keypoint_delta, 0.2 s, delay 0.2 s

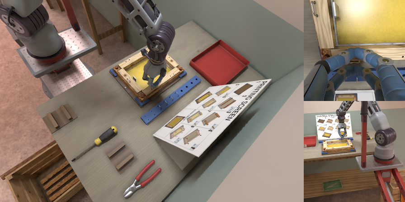R 62 590 382, 0 100 0, 76 0 65, 0, tips 18 -3 146, 18 5 147, -18 4 145, -18 -5 145. Base. Camera 1505, 9 90 43, 100 -10 0

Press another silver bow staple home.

R497501504t500532477i500455462m500458465r500542465 B500500500
